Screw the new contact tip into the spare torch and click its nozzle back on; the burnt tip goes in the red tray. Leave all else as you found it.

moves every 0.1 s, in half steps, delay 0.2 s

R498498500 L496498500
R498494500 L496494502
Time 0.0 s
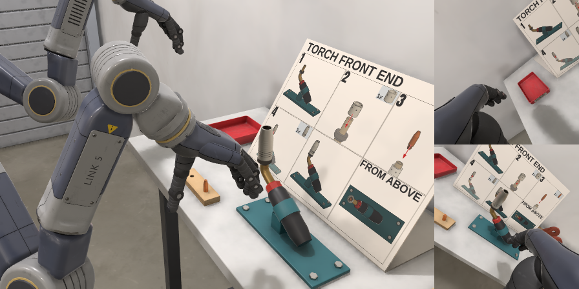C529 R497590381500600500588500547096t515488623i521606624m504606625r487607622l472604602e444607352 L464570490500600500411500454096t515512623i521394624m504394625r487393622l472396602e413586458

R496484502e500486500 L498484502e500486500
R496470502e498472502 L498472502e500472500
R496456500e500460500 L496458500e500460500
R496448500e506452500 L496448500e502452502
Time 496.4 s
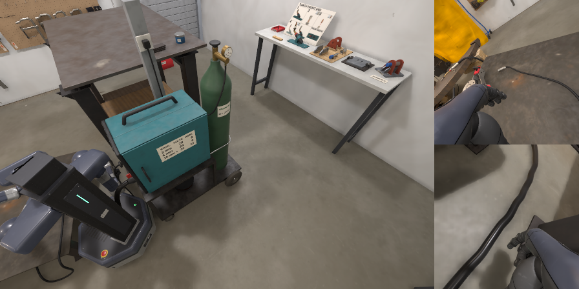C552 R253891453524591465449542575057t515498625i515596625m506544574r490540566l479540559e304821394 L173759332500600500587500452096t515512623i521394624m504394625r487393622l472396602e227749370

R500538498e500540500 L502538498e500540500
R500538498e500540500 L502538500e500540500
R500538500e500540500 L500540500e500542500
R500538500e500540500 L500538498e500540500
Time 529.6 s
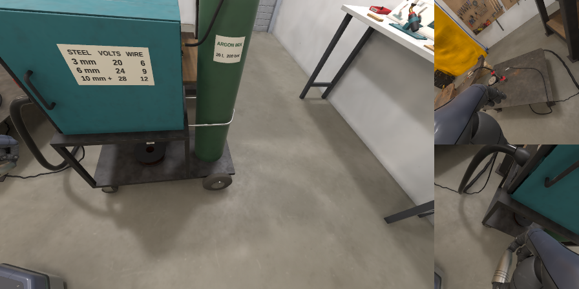C550 R372620313496592461508539592029t515517624i516578625m506545563r490543556l478542550e345552238 L209489274500600500537500407096t515512623i521394624m504394625r487393622l472396602e271478267

B497474421
B497474419
B497474417
B497473416
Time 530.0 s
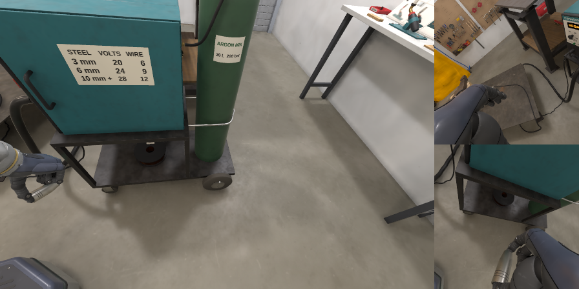C550 R401620302488592463527539588029t515517624i516578625m506545563r490543556l478542550e362552233 L234489298500600500517500401096t515512623i521394624m504394625r487393622l472396602e297478279

B498473416
B497473415
B497472414
B497472414
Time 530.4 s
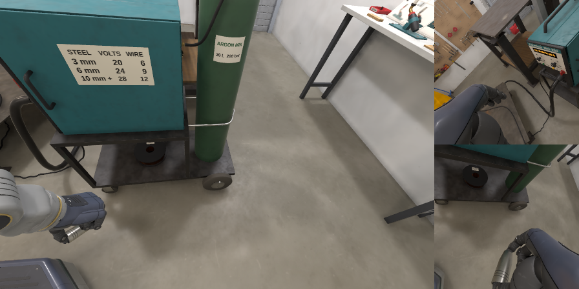C550 R434620280479592467549539578029t515517624i516578625m506545563r490543556l478542550e377552223 L270489318500600500491500400096t515512623i521394624m504394625r487393622l472396602e327478284

B497472414
B497472414
B497473414
B497473415
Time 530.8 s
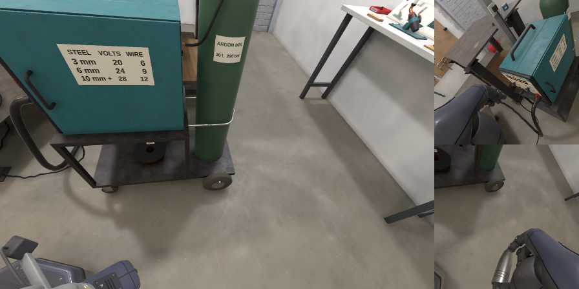C550 R463620245470592475569539560029t515517624i516578625m506545563r490543556l478542550e391552209 L318489330500600500462500407096t515512623i521394624m504394625r487393622l472396602e358478282

B497473416
B497473417
B497474418
B498474420
